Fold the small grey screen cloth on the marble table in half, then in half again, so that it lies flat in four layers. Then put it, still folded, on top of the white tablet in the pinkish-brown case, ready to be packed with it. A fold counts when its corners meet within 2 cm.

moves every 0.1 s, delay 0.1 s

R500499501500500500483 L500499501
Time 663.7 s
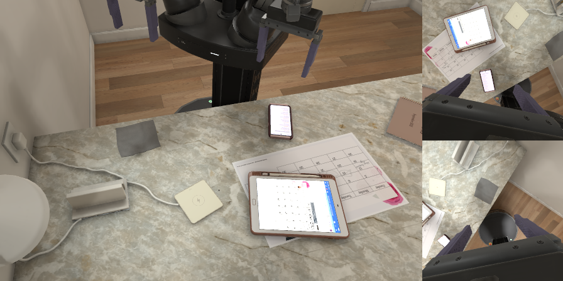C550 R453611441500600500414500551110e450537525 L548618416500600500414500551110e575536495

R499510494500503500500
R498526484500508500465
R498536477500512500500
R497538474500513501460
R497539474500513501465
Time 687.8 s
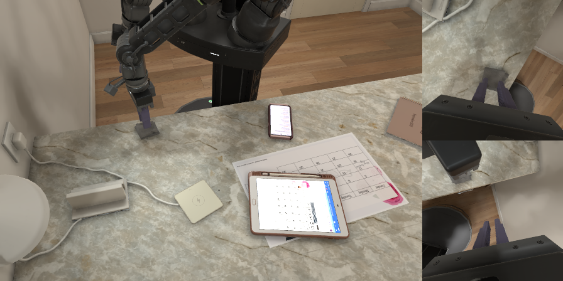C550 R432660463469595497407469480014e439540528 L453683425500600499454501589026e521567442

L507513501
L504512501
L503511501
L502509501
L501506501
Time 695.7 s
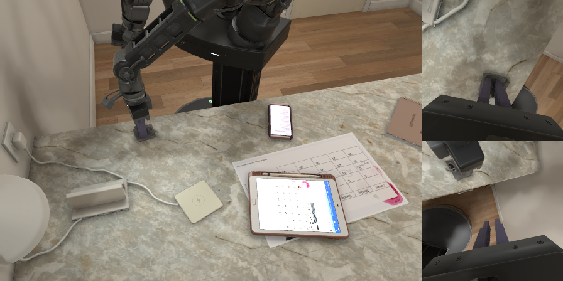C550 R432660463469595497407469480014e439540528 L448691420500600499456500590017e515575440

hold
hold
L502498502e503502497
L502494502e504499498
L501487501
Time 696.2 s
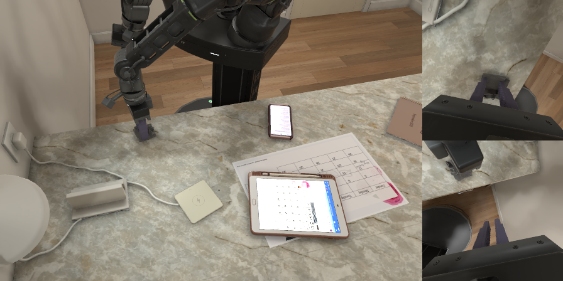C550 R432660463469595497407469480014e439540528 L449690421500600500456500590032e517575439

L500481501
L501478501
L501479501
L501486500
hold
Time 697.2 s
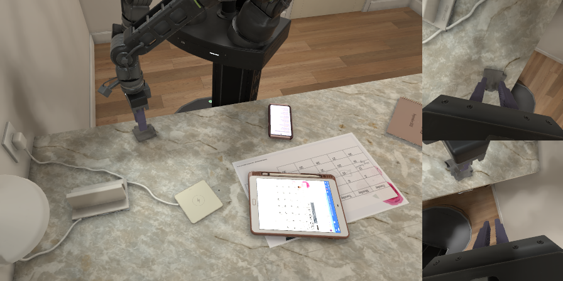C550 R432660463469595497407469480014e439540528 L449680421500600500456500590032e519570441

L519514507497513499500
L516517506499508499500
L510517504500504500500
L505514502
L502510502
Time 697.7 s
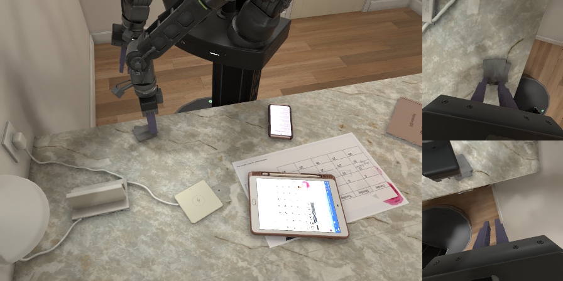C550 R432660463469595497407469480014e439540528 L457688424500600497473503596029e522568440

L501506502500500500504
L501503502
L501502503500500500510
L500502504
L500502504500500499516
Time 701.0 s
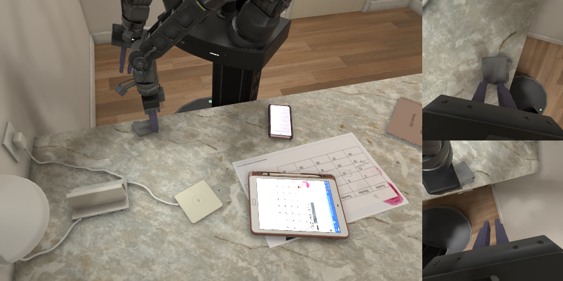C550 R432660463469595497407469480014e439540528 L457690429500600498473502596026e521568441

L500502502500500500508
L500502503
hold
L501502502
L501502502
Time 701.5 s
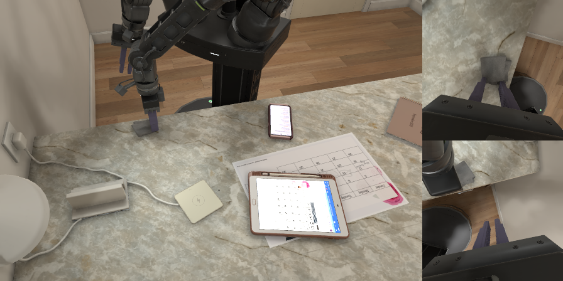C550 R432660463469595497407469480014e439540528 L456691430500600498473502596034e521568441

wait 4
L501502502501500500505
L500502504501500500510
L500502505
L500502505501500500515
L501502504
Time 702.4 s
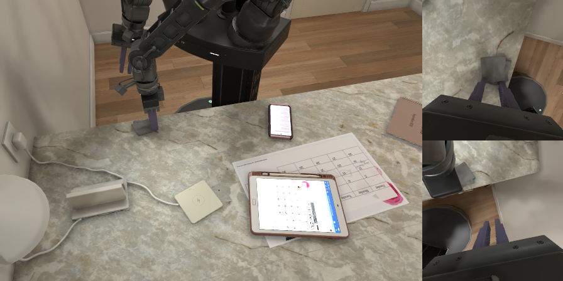C550 R432660463469595497407469480014e439540528 L456691431500600498473502596036e521568441

L501502503
hold
hold
L502498502
L501493501
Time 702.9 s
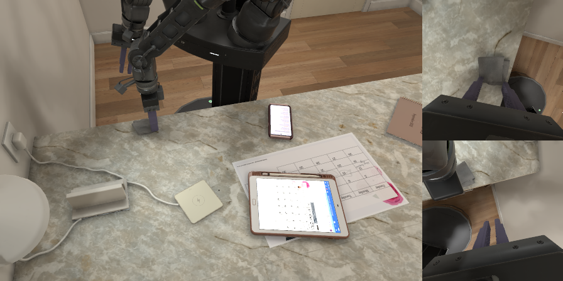C550 R432660463469595497407469480014e439540528 L456691432499600498473502596049e520568441

L499485500
L495479498
L487479491
L481482485501500500500
L487490490
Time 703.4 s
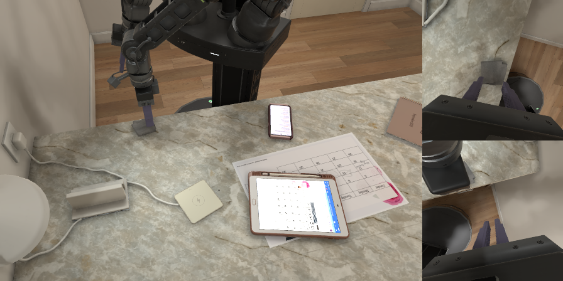C550 R432660463469595497407469480014e439540528 L452682429499600499473501596049e522566442

L496497497
L500499500
hold
L501499500500497500495
L501499500500480500500
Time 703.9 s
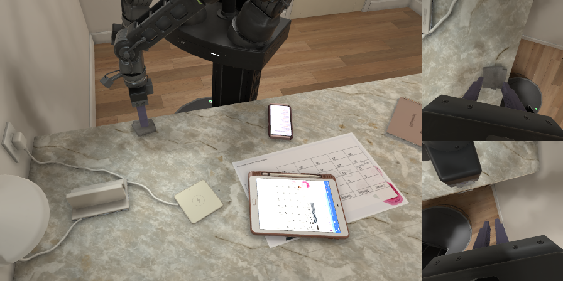C550 R432660463469595497407469480014e439540528 L449680427500600500472500596049e520568442

L500499500500461500489
L500499501500453500500
L501499501500452500484
L501500501500451500500e493496508
L500500501500451500495
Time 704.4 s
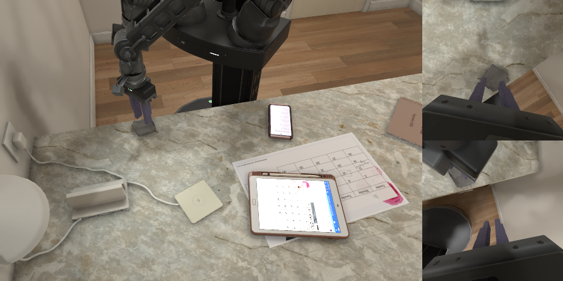C550 R432660463469595497407469480014e439540528 L449680427500600500414500551033e517565446

L501500501500451500500
L501499501500452500494
L501499501500452500500
L498499499500455499500
L490501495501472496500
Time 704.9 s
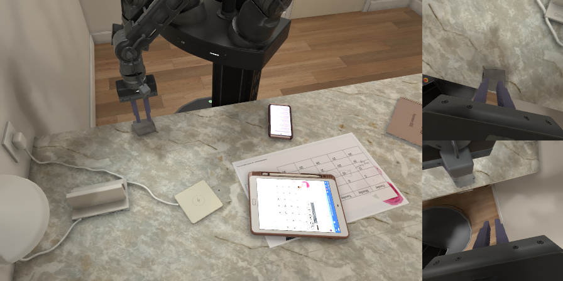C550 R432660463469595497407469480014e439540528 L449681427501600500408501462022e513562451

L482505491503490493500
L484514491503499494500
L490521495502501497500
L496520498
L498514499500500500500
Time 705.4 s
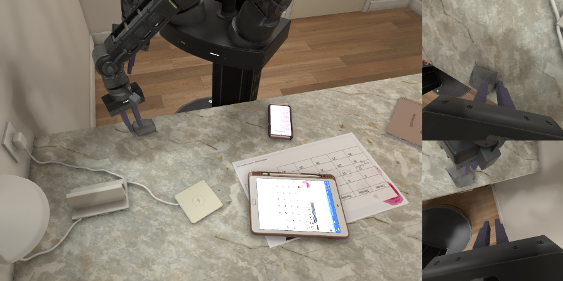C550 R432660463469595497407469480014e439540528 L442687424509599505416511447022e502574451

L500509500e498509495
L501506500500500500495
L501503501
L503502501501500499491
L504501502502500497500
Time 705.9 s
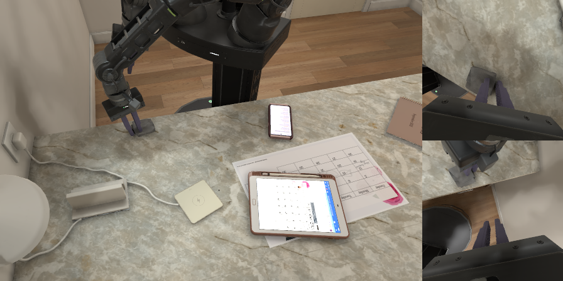C550 R432660463469595497407469480014e439540528 L442691423510599506416511447014e501578449

L504501502502500497495
L504501503502501496500
L504501503502501496500
L503501502502500497495
hold
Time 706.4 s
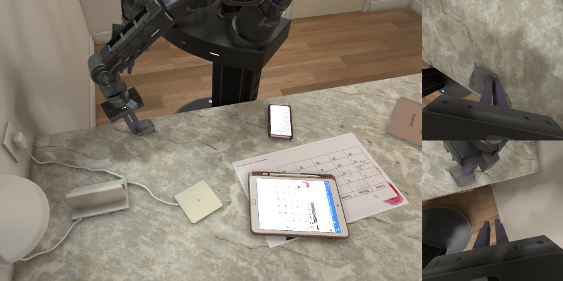C550 R432660463469595497407469480014e439540528 L443691424516598510416519448004e499582449

L502501501
hold
hold
L503495501
L505488501
L506481500
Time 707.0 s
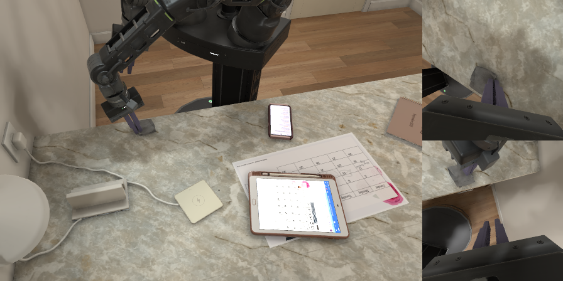C550 R432660463469595497407469480014e439540528 L444690424517598510417519448003e499582449

L508477499
L511473498
L513472498500500499500
L509482499
L504494500
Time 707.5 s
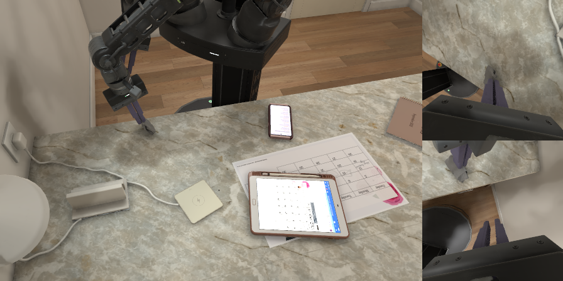C550 R432660463469595497407469480014e439540528 L449676423517598510417519448003e505571450

hold
hold
L501499501
hold
L501499500
L513493493
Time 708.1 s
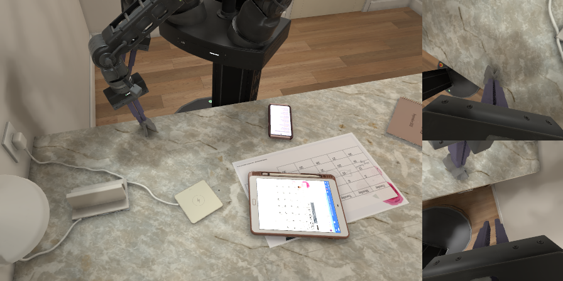C550 R432660463469595497407469480014e439540528 L449676423517598510417520448003e505571450

L529486484
L540484478501501498500
L545486476502504496500
L547487476502506493500
L549488475502508491500
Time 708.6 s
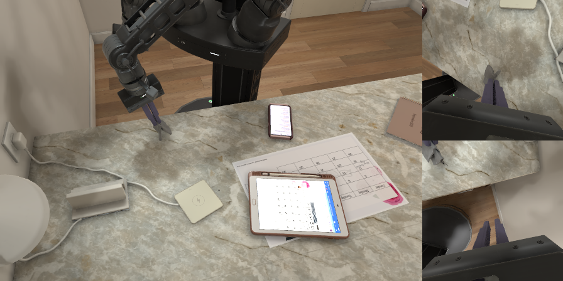C550 R432660463469595497407469480014e439540528 L465671415520597511416522451003e515565447

L549490476502509490500
L549491476502509490500
L550492476502509490500
L549493476502509490500
L549494476502509490500e500500500
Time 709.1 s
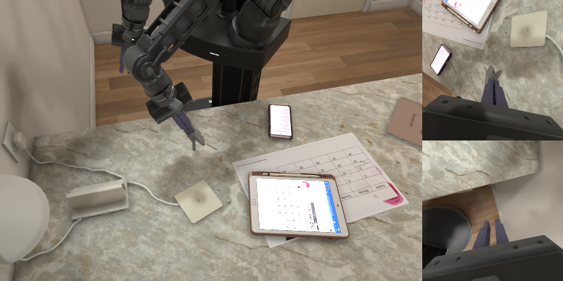C550 R432660463469595497407469480014e439540528 L492666401537592510414538466003e522563444

L549494476502509491500e496499503
L549494477502509491500e497500502
L550495476502509490500e498503499
L549496476502509490500e497504498
L549497476502508490500e500505496
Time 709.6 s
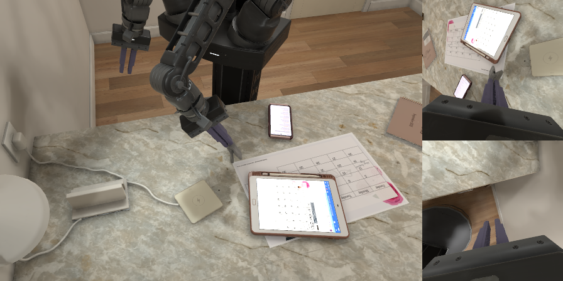C550 R432660463469595497407469480014e439540528 L522663387556583506419556484003e522563444

L549498476501509491500
L549499476501509491500
L548500476502509491500
L548501475502509491500
L547503475501506493500
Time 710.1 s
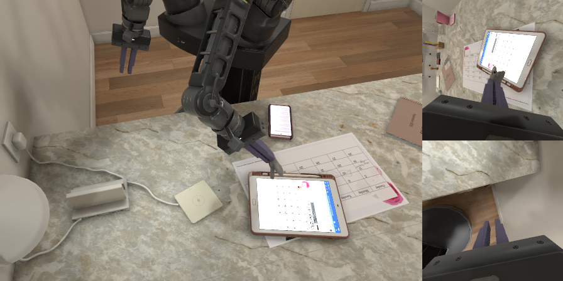C550 R432660463469595497407469480014e439540528 L546662375568573500427568498003e525566440

L546506475
L543511475
L539516475
L523521481
L504524490
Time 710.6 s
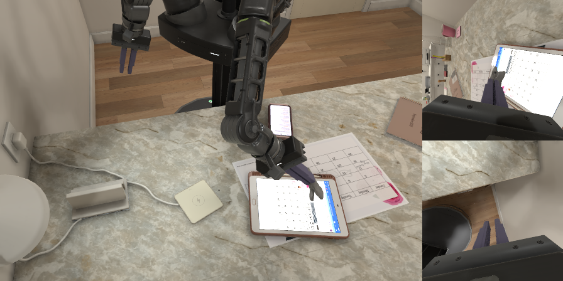C550 R432660463469595497407469480014e439540528 L571668361572569498431572502003e532575432

L488522496
L479516500
L477513502
L478512503
L482513503
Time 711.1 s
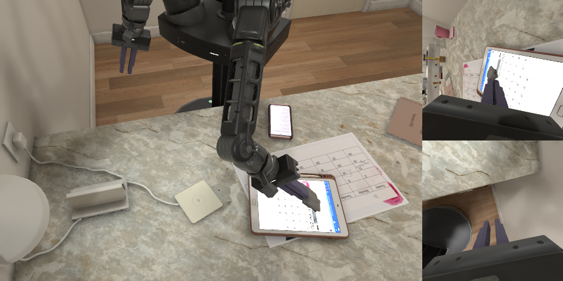C550 R432660463469595497407469480014e439540528 L565679357572569497431572502003e529585429

L486512501
L490510501
L493508502
L496504501
L499501501
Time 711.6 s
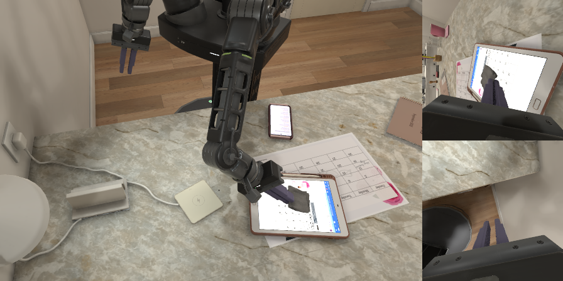C550 R432660463469595497407469480014e439540528 L558685358572569497431572502003e525591429

hold
hold
hold
hold
L502497501500500500510
L502496501500500500511
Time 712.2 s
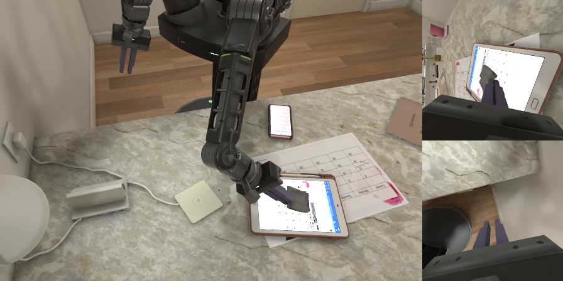C550 R432660463469595497407469480014e439540528 L558685358572569497431572502003e525591428

L498497501
L492498501
L486497502
L484495502500500501500
L489493501500500508500
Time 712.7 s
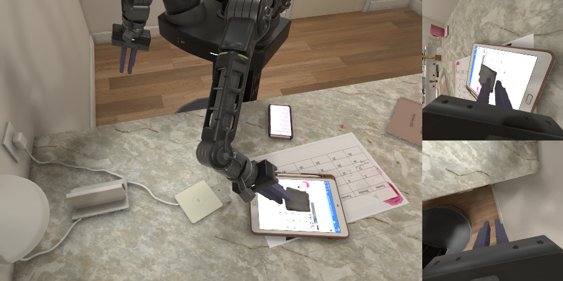C550 R432660463469595497407469480014e439540528 L554684358572569497431572502014e524591429

L495491501500500514500
L498491501501500517500
L499491501501500518500
L501491501501500518500
L502490501501500518500
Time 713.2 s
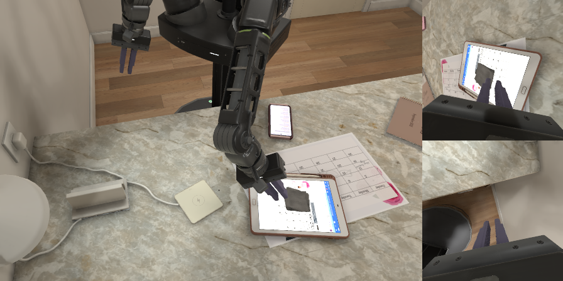C550 R432660463469595497407469480014e439540528 L552680358551586498414551503014e533579430

L504491501501500518500
L505492501501500518500
L506493501501500518500
L507495500501499518500
L508497500501499518500
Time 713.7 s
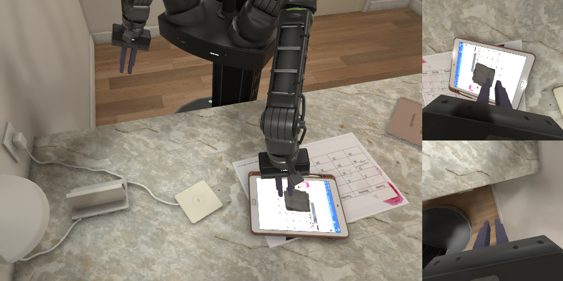C550 R432660463469595497407469480014e439540528 L555676358516599499401516503014e553569433

L507499501500500517500
L505499501500500510500
hold
L499499501500500501500
hold
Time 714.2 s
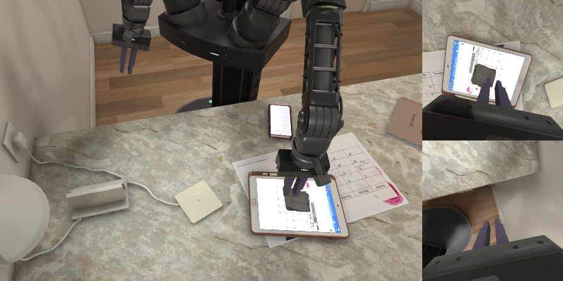C550 R432660463469595497407469480014e439540528 L557676358500600500400500503014e561569433

hold
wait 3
L499499502
hold
hold
hold
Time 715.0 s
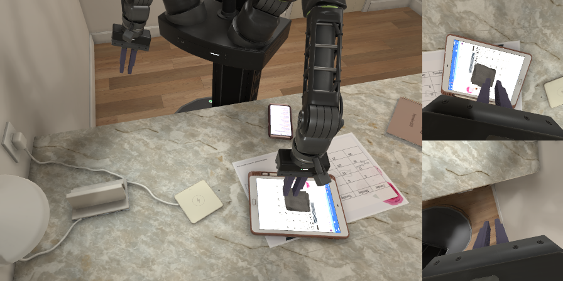C550 R432660463469595497407469480014e439540528 L557676358500600500400500503014e562569434

L500499501500522500504
L500499501500544500507
L499498501500551500500
L499498501499551500506
L500499501499552500500
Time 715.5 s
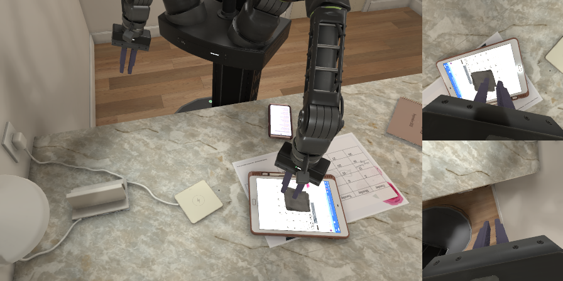C550 R432660463469595497407469480014e439540528 L556676358500600500420500560024e564570434

L500499502500552500504
L500499502500551500500
L500499501500548500500
L499499501500530500500
L499499501
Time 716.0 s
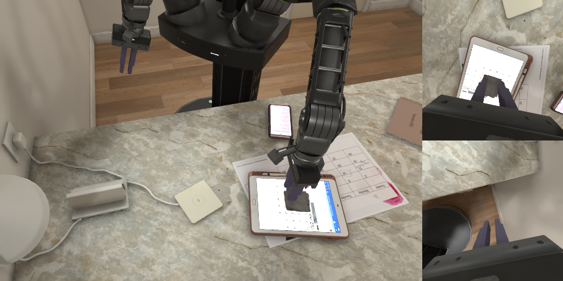C550 R432660463469595497407469480014e439540528 L556676358499600500500500600028e569571434

hold
hold
L503507501500501500500
L506516502500502500500
L505519502499500500500
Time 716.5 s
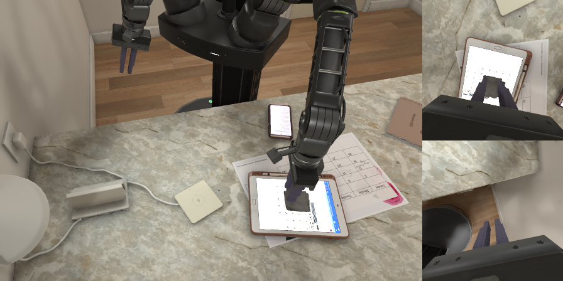C550 R432660463469595497407469480014e439540528 L557679358499600500504500600028e569572433

L502516501499498500500
L502512501500497500500
L502507501500495500500
L502504502500494500500
L502502502500495500500
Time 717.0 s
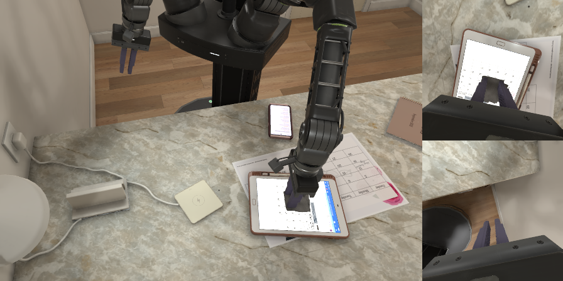C550 R432660463469595497407469480014e439540528 L559686358499600500499500600028e570576432

L502502501499495500500
L502502501499495500500
L501502502500496500500
L501501502
L501497502
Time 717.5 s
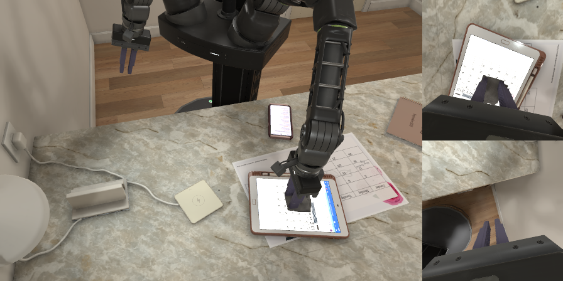C550 R432660463469595497407469480014e439540528 L560687359499600499490500600028e570576432

L500491502
L500485501
L499481501
L498479500
L496479499
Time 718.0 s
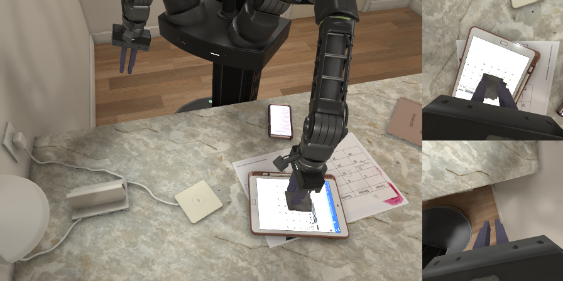C550 R432660463469595497407469480014e439540528 L560681359499600500490500600028e570573433

L497485499
hold
hold
hold
L499488506500500499504
L499476512500500499517
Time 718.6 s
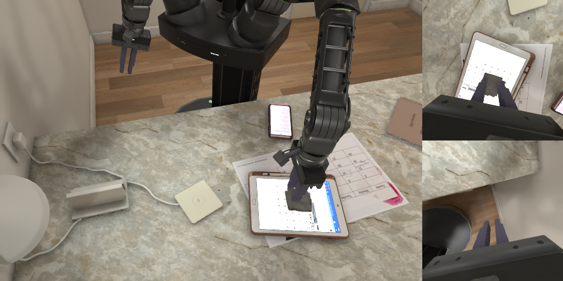C550 R432660463469595497407469480014e439540528 L559676358499600500490500600028e570571434

L498470521
L498470530500500501531
L497471536
L497474538501500500533
L497478537
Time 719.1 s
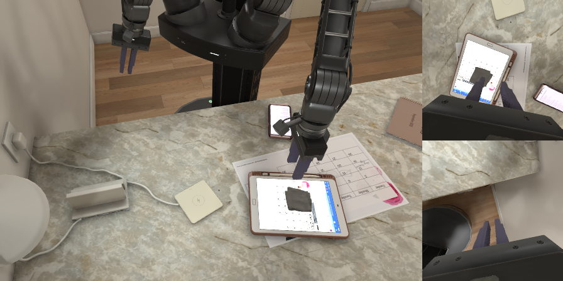C550 R432660463469595497407469480014e439540528 L558662370499600499490501600046e572557446

L498483532
L498490520
hold
hold
hold
